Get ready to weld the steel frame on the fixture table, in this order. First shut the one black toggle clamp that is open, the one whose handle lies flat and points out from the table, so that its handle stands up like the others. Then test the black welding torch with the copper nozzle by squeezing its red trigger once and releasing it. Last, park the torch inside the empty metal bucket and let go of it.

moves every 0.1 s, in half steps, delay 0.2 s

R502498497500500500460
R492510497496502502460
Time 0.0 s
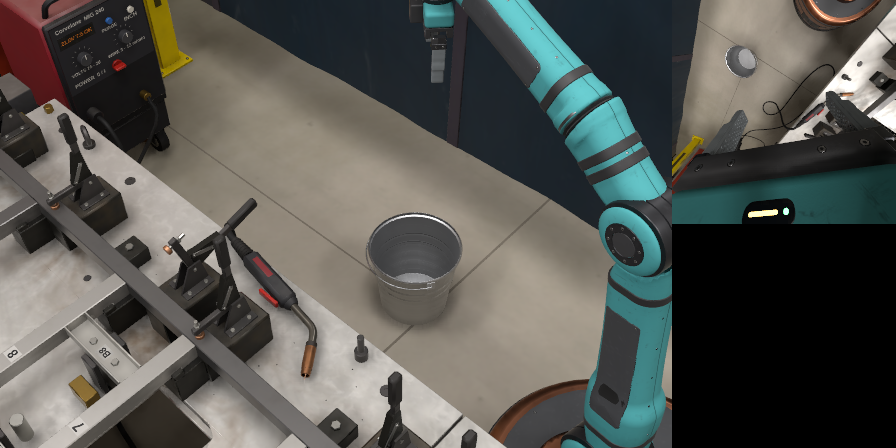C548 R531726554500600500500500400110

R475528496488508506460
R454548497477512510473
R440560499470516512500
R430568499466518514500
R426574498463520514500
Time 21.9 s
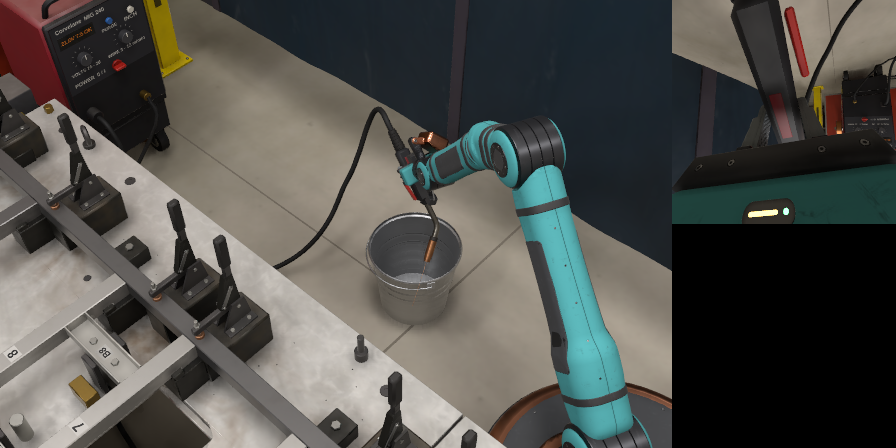C548 R529907674474561575412518455037

hold
hold
hold
R503518500
R503546500
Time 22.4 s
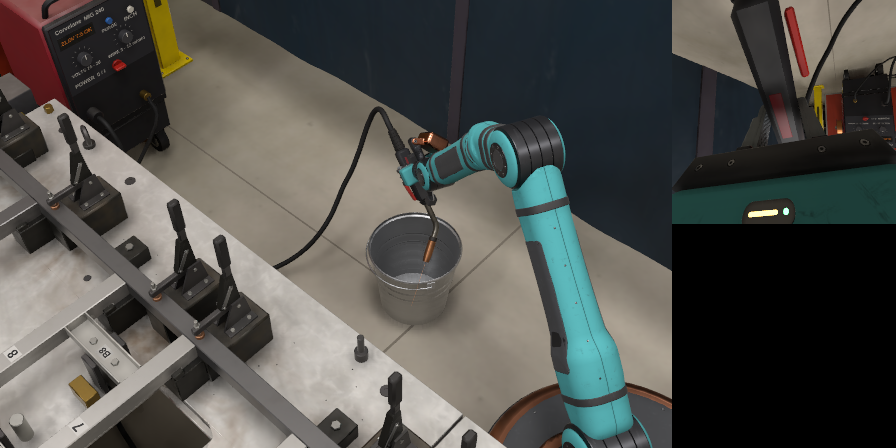C548 R529907674474561575412517456037

R503576500504502501500
R504588498
R504598498
R504608498503500502500
R502614501
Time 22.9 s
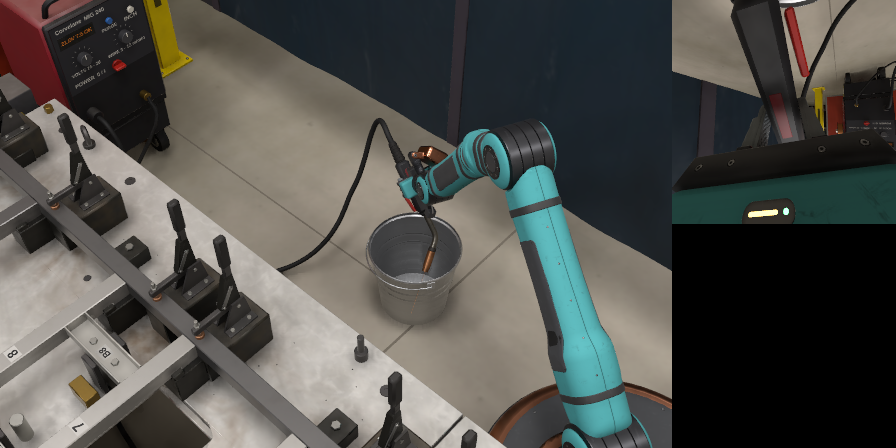C548 R529921675474559576412518456037

R502618501503500502500
R502618501504502501500
R503618500
R501610498
R501598498502500501500
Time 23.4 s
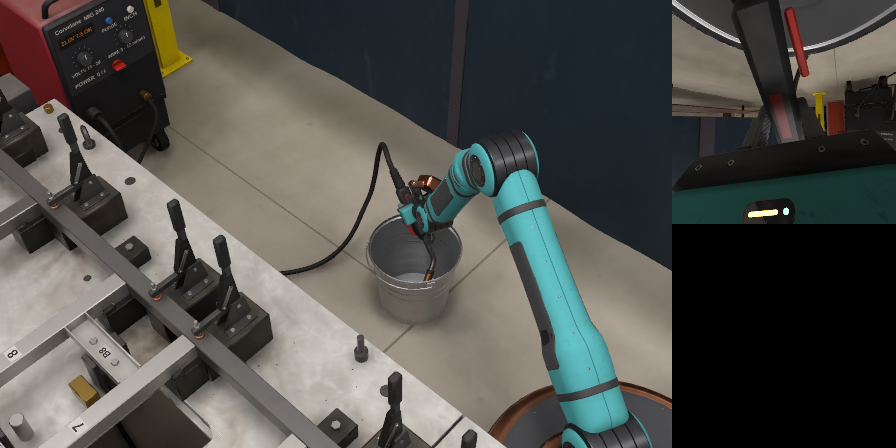C548 R530951675474557578411518457037

R501584498
R501574498
R500564497503500500500
R498554499
R499540502
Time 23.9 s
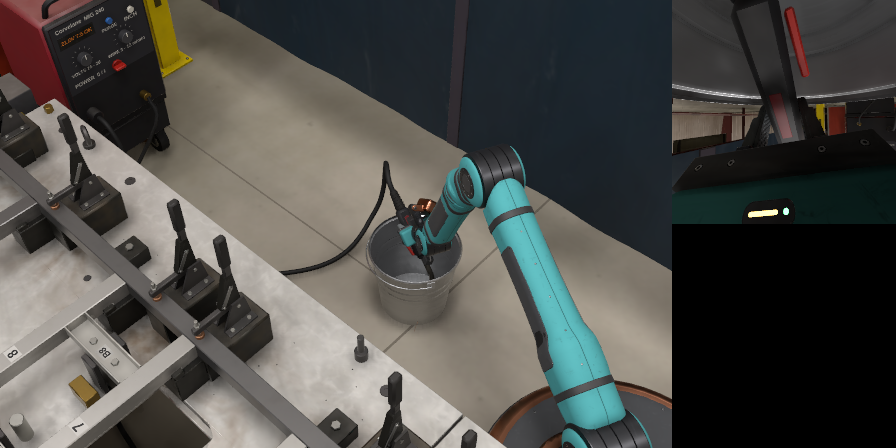C548 R530972675474557578411518457037

R500528500
R501512498
R501502498
hold
hold
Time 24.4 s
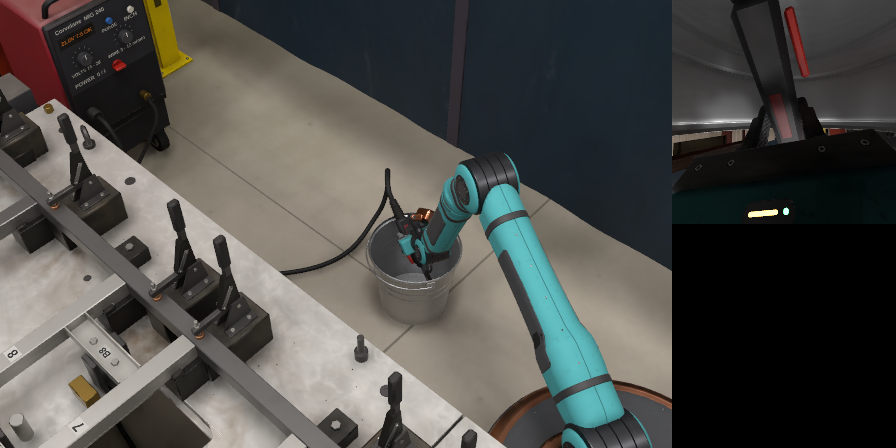C548 R529979676474557578411518458037

R501498498502498501532
hold
hold
R500498500
R500496500
R502480494
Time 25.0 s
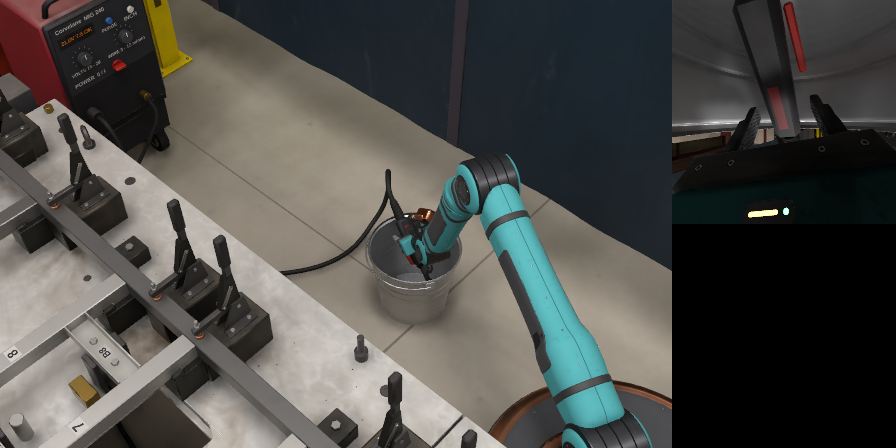C548 R529979676473557578411517457069

R505458487
R506432479
R508416473
R508398471
R512386469
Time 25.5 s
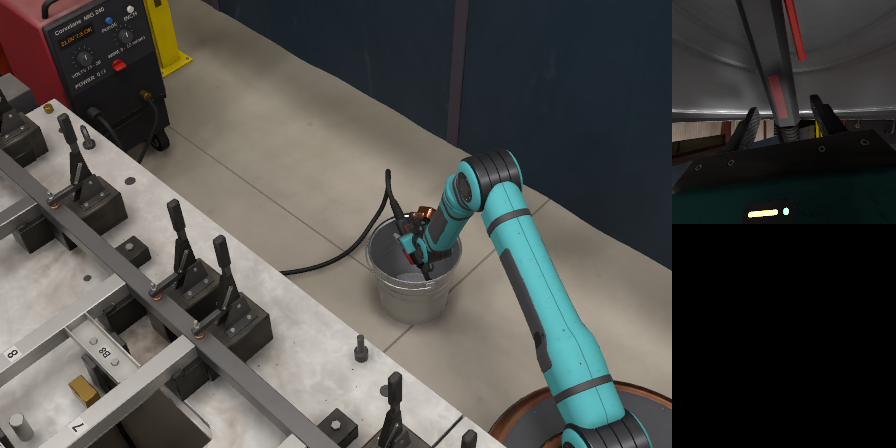C548 R530974674473556578411517457069

R513380467
R513378467
R513384467
R512390469
R511406473
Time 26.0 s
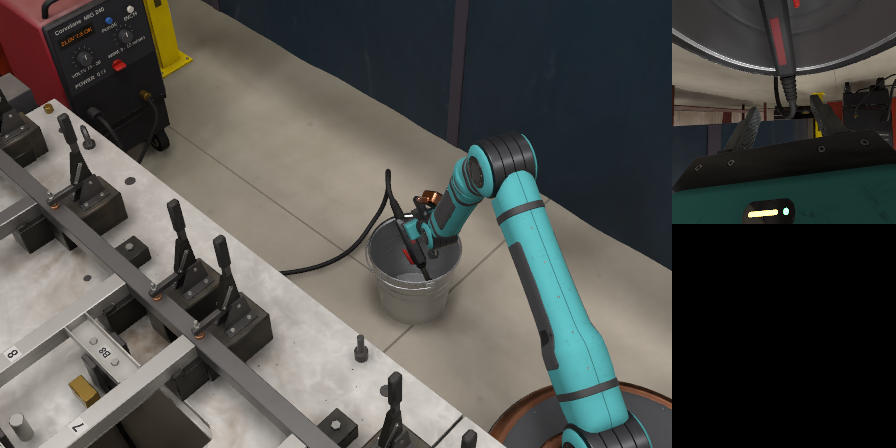C548 R532950667473556578411518457069

R509420476
R505446484
hold
hold
hold
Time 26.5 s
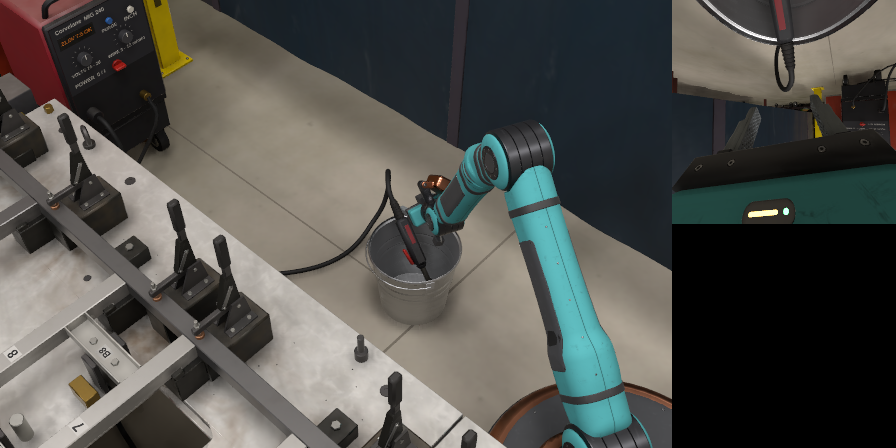C548 R534930661473556578411518457069

hold
hold
hold
R500496500
hold
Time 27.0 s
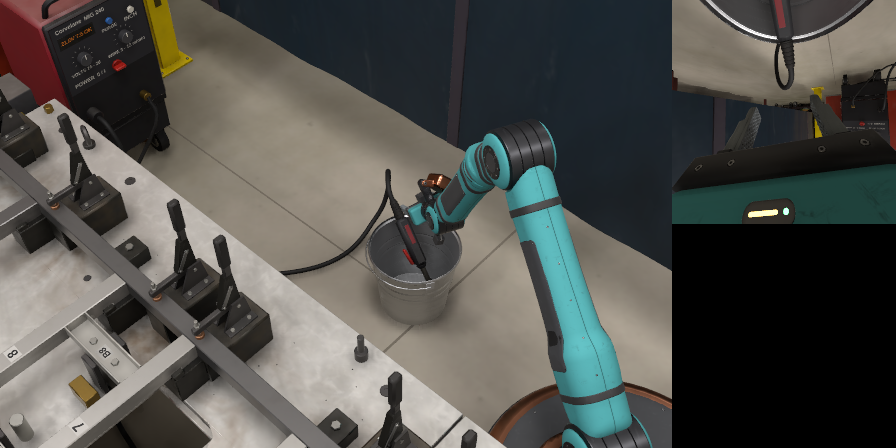C548 R534930661473556578411517457069

hold
hold
hold
hold
hold
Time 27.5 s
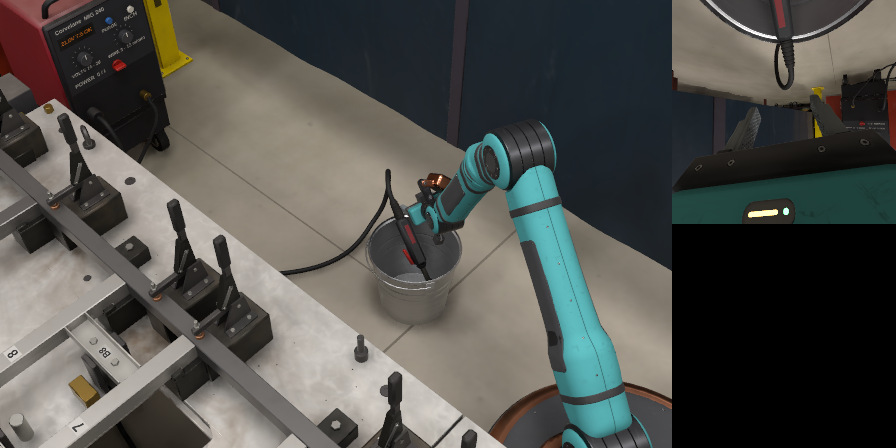C548 R534930661473556578411517457069

done
